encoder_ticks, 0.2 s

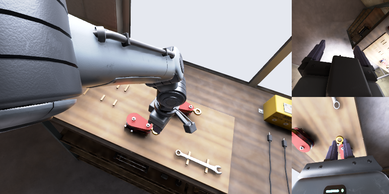R joints 20 123 -70 95 -41 27 30, 154 -737 110, -1 -1 -100, -78 62 0, 21. L joints 129 -3 -115 66 -84 46 153, 527 -7 349, 0 0 -100, 0 -100 0, 94. Torso joints 547. Camera -86 -631 632, 57 -10 -82, -5 -99 9
2272,3448,1250,3126,1576,2350,2385,21,3517,2010,738,2800,1097,2574,3790,94,547

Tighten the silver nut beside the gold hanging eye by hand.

2260,3437,1217,3064,1603,2389,2318,24,3517,2010,738,2800,1096,2574,3789,94,547
